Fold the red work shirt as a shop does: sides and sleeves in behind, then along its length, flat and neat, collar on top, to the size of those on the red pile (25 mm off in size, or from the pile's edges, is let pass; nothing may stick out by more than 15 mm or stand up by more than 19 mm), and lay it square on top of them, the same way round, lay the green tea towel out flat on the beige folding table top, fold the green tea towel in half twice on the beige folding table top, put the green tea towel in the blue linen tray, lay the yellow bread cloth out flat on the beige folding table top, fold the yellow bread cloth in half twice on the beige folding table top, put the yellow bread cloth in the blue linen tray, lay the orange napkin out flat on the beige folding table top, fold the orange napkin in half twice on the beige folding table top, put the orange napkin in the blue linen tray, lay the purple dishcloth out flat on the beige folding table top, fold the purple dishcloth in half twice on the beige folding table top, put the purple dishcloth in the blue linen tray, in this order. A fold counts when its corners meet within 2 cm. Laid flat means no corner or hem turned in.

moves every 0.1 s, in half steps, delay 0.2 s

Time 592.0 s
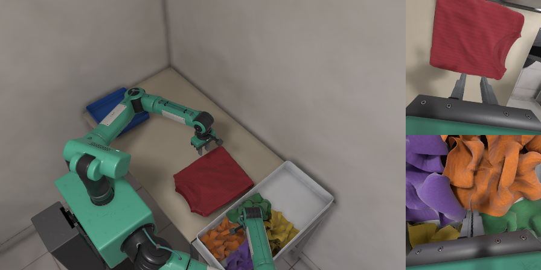C552 R549882400499600500436499577001e550799311 L498823479500600500424500436030e418782525

R500498498
hold
hold
R498496498
R498490498
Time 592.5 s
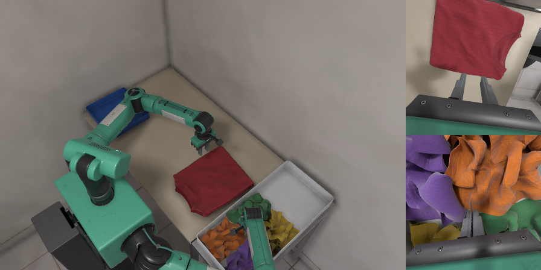C552 R550882400499600500436499577001e550798311 L498823479500600500424500436030e418782525

R498480500
R498472500
R498470500
R498468500
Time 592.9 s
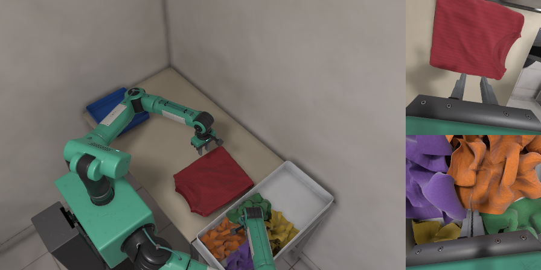C552 R550879400499600500436499577001e550798310 L498823479500600500424500436030e418782525

R498468500
R498472500
R498480500
R498486500
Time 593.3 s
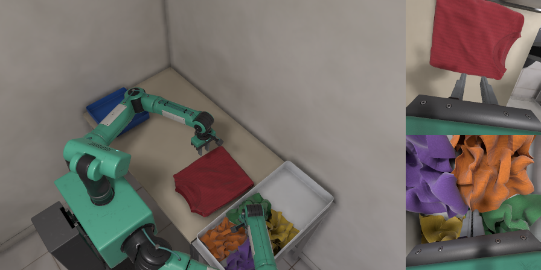C552 R550873400499600500436499577001e550796309 L498823479500600500424500436030e418782525

hold
hold
hold
R494496501
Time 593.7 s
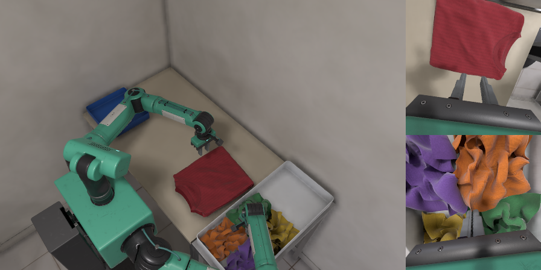C552 R550871400499600500436499577001e550795309 L498823479500600500424500436030e418782525

R490494499
R484490498
R477488495
R469486496
R467488494
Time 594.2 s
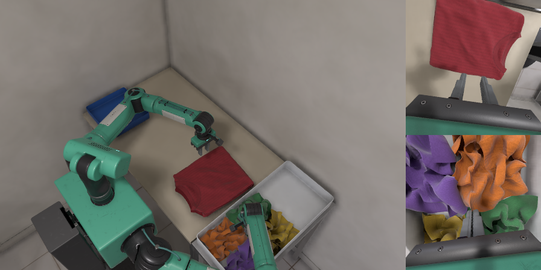C552 R547870399499600500436499577001e550794308 L498823479500600500424500436030e418782525

R465492495
R465498495
R465502495
R465506493
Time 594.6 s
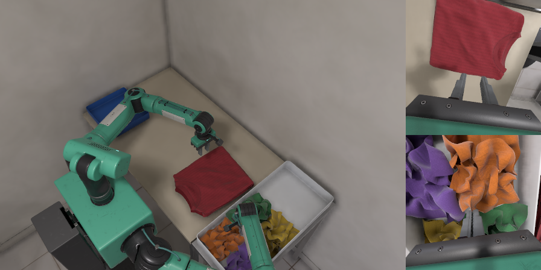C552 R540868398499600500436499577001e549794307 L498823479500600500424500436030e418782525

R467506494
R471506496
R479504497
R486502498
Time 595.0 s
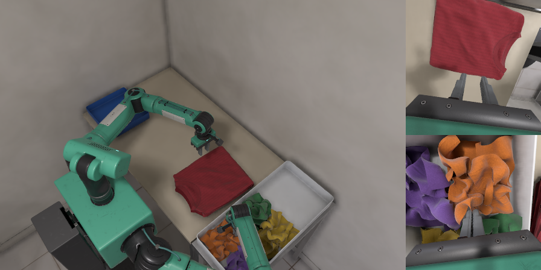C552 R535869397499600500436499577001e549795307 L498823479500600500424500435030e418782525

hold
hold
R498498498
hold
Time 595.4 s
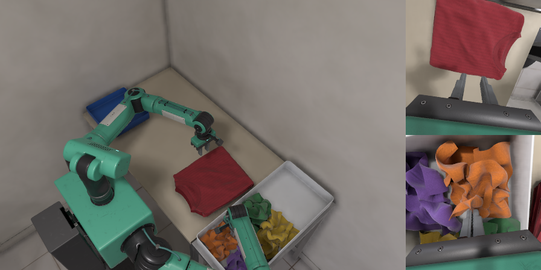C552 R533870397499600500436499577001e549796307 L498823479500600500424500436030e418782525

R498498500500500500523
R498498500
hold
hold
hold
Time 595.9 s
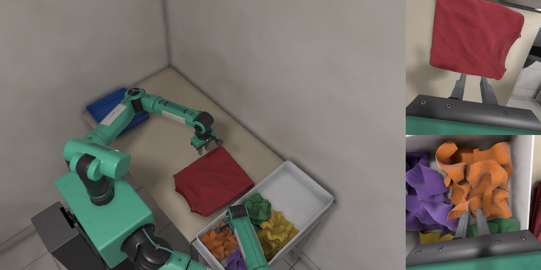C552 R533870397499600500436499577024e549796307 L498823479500600500424500436030e418782525

hold
R498494500
R500488500500500500504
R502478502
R507474505
R517474508
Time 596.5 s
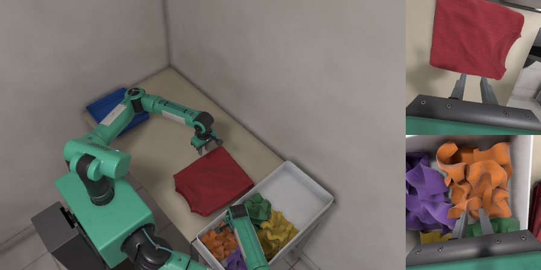C552 R533869397499600500436499577029e549796307 L498823479500600500424500436030e418782525

R526478513
R532488514
R534498515500500500504e506494515
R536506515
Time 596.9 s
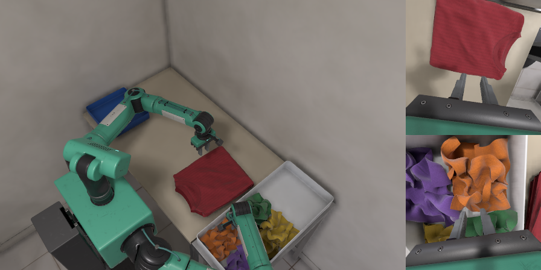C552 R537864399499600500436499577028e550794307 L498823479500600500424500436030e418782525

R536512515500500498497
R528518514
R522520511
R513516506
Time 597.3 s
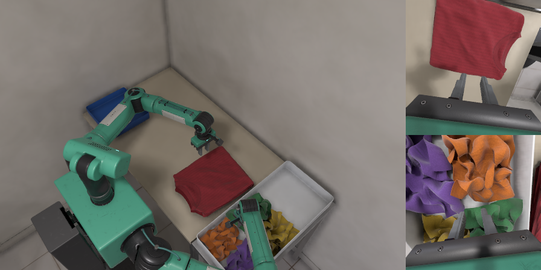C552 R544866402499600500436499577032e550793310 L498823479500600500424500436030e418782525

R508510503
hold
hold
hold
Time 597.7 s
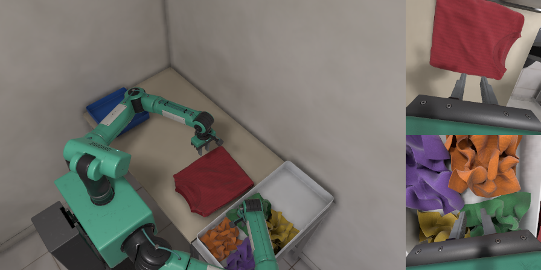C552 R549870403499600500436500577030e551795312 L498823479500600500424500436030e418782525

R498500498
R499502496500500500503
R503508494
R507512493500500498495
R507518493
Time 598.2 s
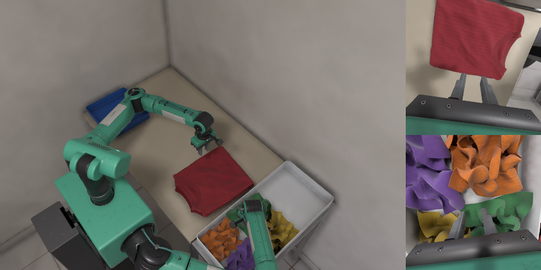C552 R549870403499600500436499577033e551795312 L498823479500600500424500436030e418782525

R505520493
R503524495498498500505
R501524496
R500522498
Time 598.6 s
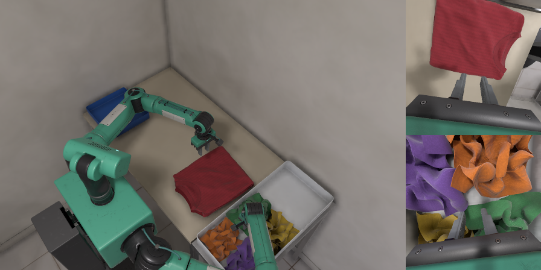C552 R551875401500600500436500577033e550796311 L498823479500600500424500435030e418782525

R498520500
R498514500
R498506500
hold
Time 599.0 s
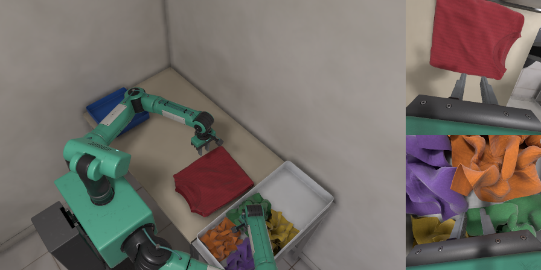C552 R551880401500600499435501576028e550798312 L498823479500600500424500436030e418782525

R498500500
hold
hold
hold
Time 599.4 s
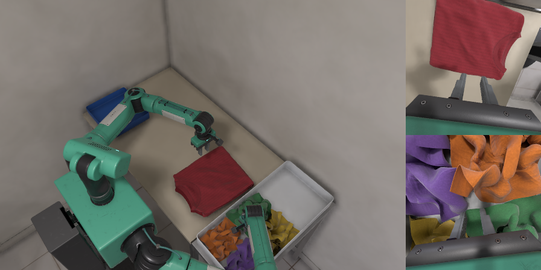C552 R551880401500600499435501576028e550799312 L498823479500600500424500436030e418782525

R498502498
R498506498
R498510498
R496510501
R498498500
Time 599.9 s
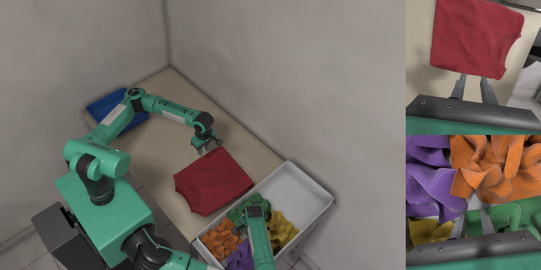C552 R551881401500600499435500576028e550799312 L498823479500600500424500436030e418782525

hold
hold
hold
hold
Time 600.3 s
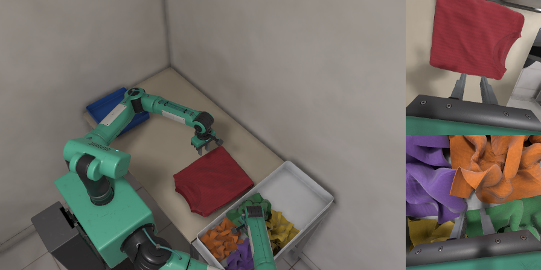C552 R551881401500600499435500576028e550799312 L498823479500600500424500436030e418782525

hold
R496500501500500498495
R496500501500500498491
R496500501
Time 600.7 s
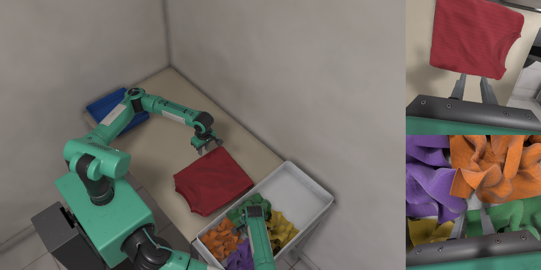C552 R551881401500600499435500576027e550799312 L498823479500600500424500436030e418782525

R496500501500500500495
hold
R496500501500500500496
R494500503
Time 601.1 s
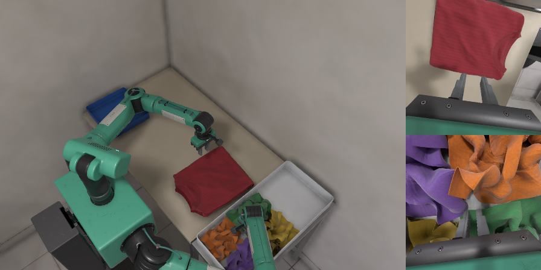C552 R551881402500600500435501576014e550799313 L498823479500600500424500436030e418782525

hold
hold
R496500501500502500490
R494500503
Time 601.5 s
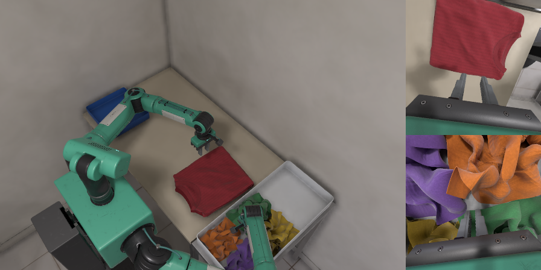C552 R550881402500600500435501576009e550799313 L498823479500600500424500436030e418782525

R496500503500500500500
hold
hold
hold
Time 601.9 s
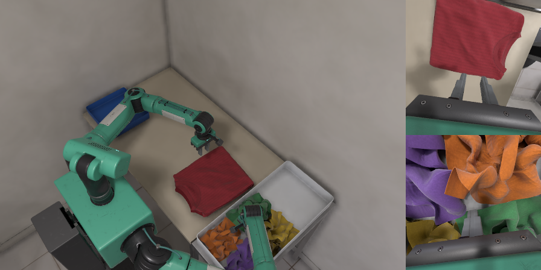C552 R550881402500600500435500576000e550799313 L498823479500600500424500436030e418782525

R496496501
R496490503
R498478502
R498468502
R498462502
R498462502
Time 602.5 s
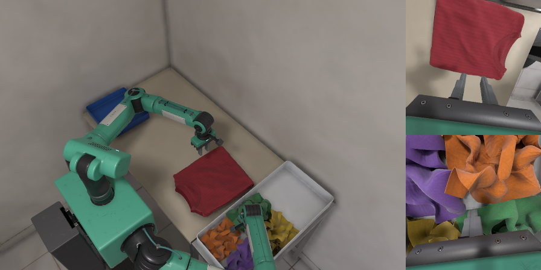C552 R550880403500600500435500576000e550799313 L498823479500600500424500435030e418782525

R498462502
R496466503
R497474505
R498482502
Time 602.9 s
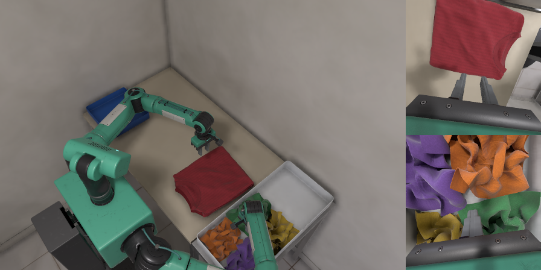C552 R550871403500600500435500576000e551796312 L498823479500600500424500436030e418782525

hold
hold
hold
R496490503500500500514
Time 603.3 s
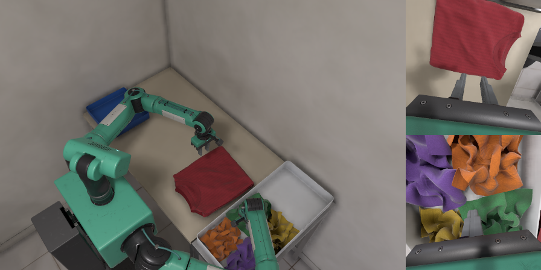C552 R550868404500600500436500576000e551795312 L498823479500600500424500436030e418782525

R497480508
R500466518
R506458527500500500509
R512458543500506500500
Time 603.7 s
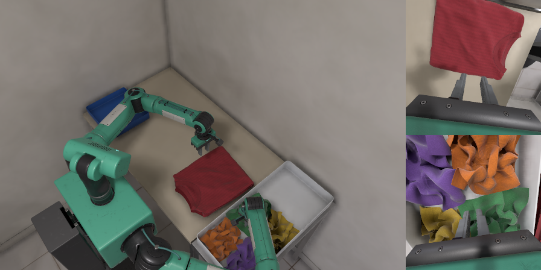C552 R550865405500600500435500576014e551794314 L498823479500600500424500436030e418782525

R518464558500510500504
R522476570500514500500
R524486575500518498503
R527496579500520498500
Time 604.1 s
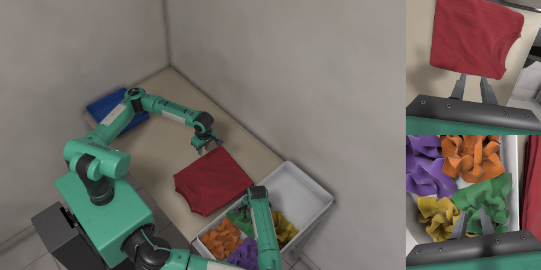C552 R553858415500600500439500579027e553793320 L498823479500600500424500435030e418782525

R531506577502518498500
R530516575502516500500
R529524567502512500500
R526530555502508498500
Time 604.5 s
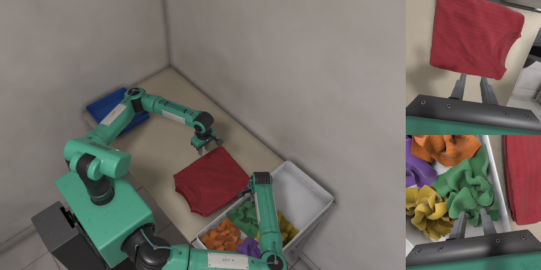C552 R560859431500600500450500587030e554794336 L498823479500600500424500436030e418782525

R522536543500506498505
R514530528
R508518517
R503506506502502498497
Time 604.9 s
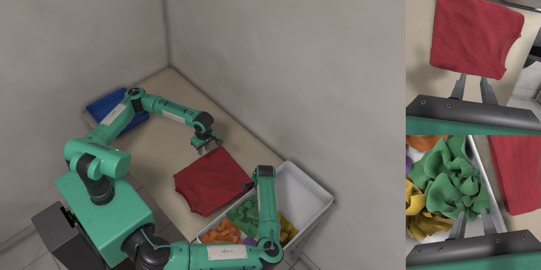C552 R565865442500600499456501590035e553798349 L498823479500600500424500436030e418782525

hold
hold
hold
hold
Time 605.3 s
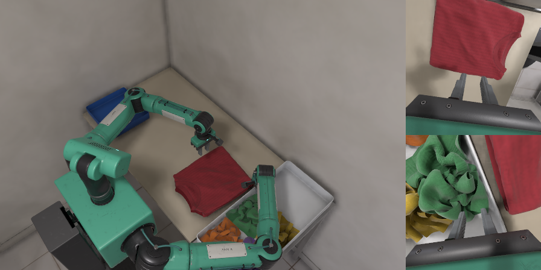C552 R566867444501600500457500590032e553799352 L498823479500600500424500436030e418782525

hold
R498502500
R498506500500504500504
R496512503500508500500
R496516503500512500500
R496522503500516500500
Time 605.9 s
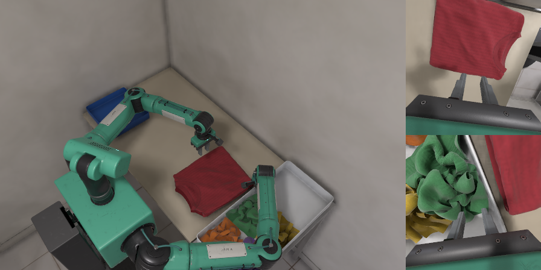C552 R566868444501600500457500591036e553799352 L498823479500600500424500435030e418782525

R496526503500516500500
R494526503500512500500
R494526501500506500503
R496524501
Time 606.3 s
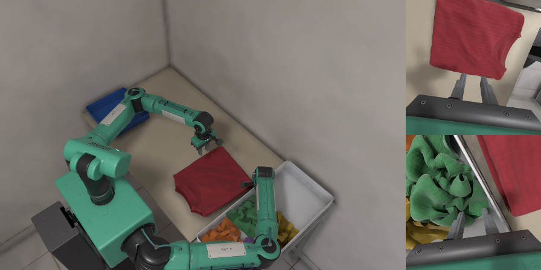C552 R566873444500600500467500594036e552802353 L498823479500600500424500436030e418782525

R498520498502500500497
R498514498
R498508498
hold
